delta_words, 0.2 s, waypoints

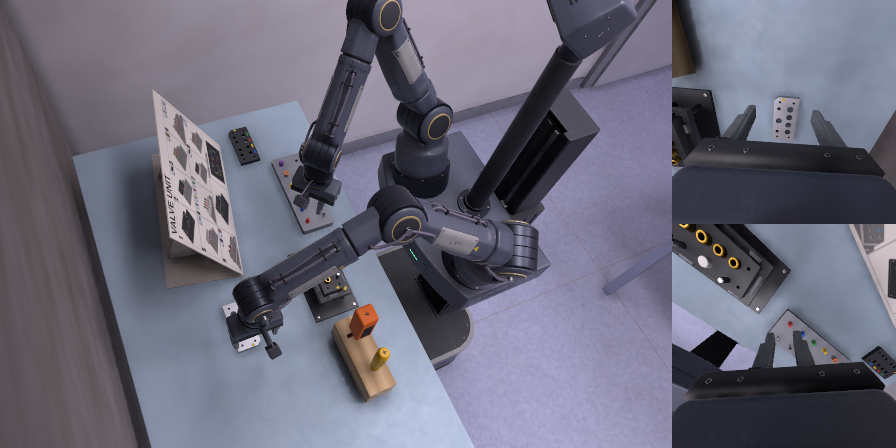R 91 1208 734, 0 100 0, -93 0 37, 26. L -30 1230 399, 0 100 0, -91 0 -41, 80. Base. Camera 1349, 11 86 49, 99 -12 0

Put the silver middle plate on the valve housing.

R left 8 down 4 away 20 ccw 9 open 1 L left 8 down 3 away 16 tipaway 0 B500500500
